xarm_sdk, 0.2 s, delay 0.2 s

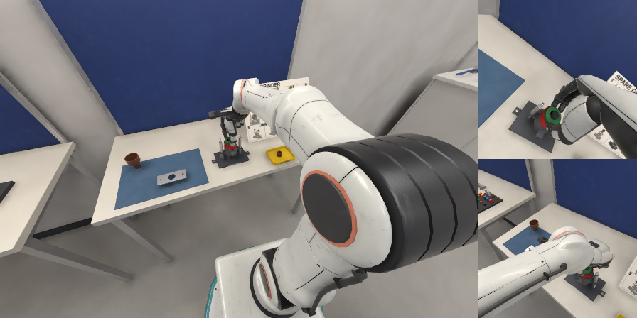R 599 29 128, 0 0 -100, 99 10 0, 40, tips 23 34 177, 34 96 179, 8 95 177, -15 61 79, -31 60 72. Camera 19 136 592, 68 -17 -72, -25 -97 0
arm.set_servo_cartesian([599.2, 28.6, 127.9, 180.0, 0.0, 96.0])
arm.set_gripper_position(247)
arm.move_thumb(22.7, 34.4, 176.5)
arm.move_index(34.0, 96.0, 178.6)
arm.move_middle(8.4, 94.6, 177.3)
arm.move_ring(-14.7, 60.8, 79.2)
arm.move_little(-31.3, 59.9, 71.9)

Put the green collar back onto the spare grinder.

arm.set_servo_cartesian([599.2, 28.7, 127.2, 180.1, 0.0, 96.0])
arm.set_gripper_position(254)
arm.move_thumb(22.6, 33.1, 176.6)
arm.move_index(33.8, 97.1, 178.6)
arm.move_middle(8.4, 95.7, 177.4)
arm.move_ring(-14.2, 60.6, 79.6)
arm.move_little(-30.6, 59.8, 71.9)
